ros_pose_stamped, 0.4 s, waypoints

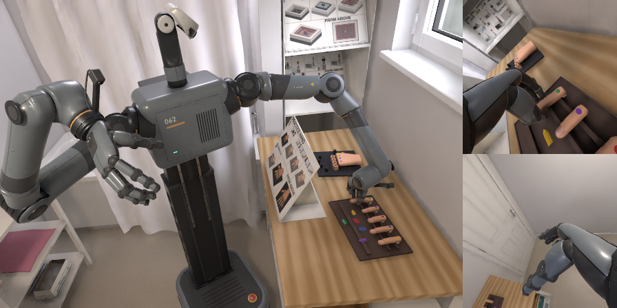R 449 -187 616, 23 77 -59, 88 -43 -22, 96, tips 17 -13 122, 29 106 123, 6 107 125, -18 107 121. L 319 571 38, 0 0 -100, 83 -56 0, 26, tips 16 -25 123, 25 -68 125, 6 -68 125, -13 -40 66. Base. Camera 965 -244 953, -76 33 -56, 46 88 -11
right_pose: {position: {x: 0.4491, y: -0.1869, z: 0.6159}, orientation: {x: -0.782, y: -0.430, z: -0.322, w: 0.316}}
right_gripper: {position: 0.0960}
right_thumb: {thumb_x: 0.0168, thumb_y: -0.0126, thumb_z: 0.1220}
right_index: {index_x: 0.0291, index_y: 0.1060, index_z: 0.1235}
right_middle: {middle_x: 0.0056, middle_y: 0.1069, middle_z: 0.1246}
right_ring: {ring_x: -0.0180, ring_y: 0.1068, ring_z: 0.1211}
left_pose: {position: {x: 0.3185, y: 0.5707, z: 0.0375}, orientation: {x: 0.882, y: 0.471, z: -0.001, w: 0.001}}
left_gripper: {position: 0.0264}
left_thumb: {thumb_x: 0.0164, thumb_y: -0.0252, thumb_z: 0.1233}
left_index: {index_x: 0.0254, index_y: -0.0680, index_z: 0.1247}
left_middle: {middle_x: 0.0056, middle_y: -0.0681, middle_z: 0.1248}
left_ring: {ring_x: -0.0131, ring_y: -0.0400, ring_z: 0.0663}
base: {forward: 0.0000, left: 0.0000, turn_left: 0.000}

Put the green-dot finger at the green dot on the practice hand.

right_pose: {position: {x: 0.4493, y: -0.1872, z: 0.6158}, orientation: {x: -0.782, y: -0.430, z: -0.322, w: 0.316}}
left_pose: {position: {x: 0.3186, y: 0.5706, z: 0.0375}, orientation: {x: 0.882, y: 0.470, z: -0.001, w: 0.002}}
left_gripper: {position: 0.0159}
left_thumb: {thumb_x: 0.0164, thumb_y: -0.0302, thumb_z: 0.1233}
left_index: {index_x: 0.0244, index_y: -0.0625, index_z: 0.1248}
left_middle: {middle_x: 0.0056, middle_y: -0.0621, middle_z: 0.1248}
left_ring: {ring_x: -0.0131, ring_y: -0.0400, ring_z: 0.0664}
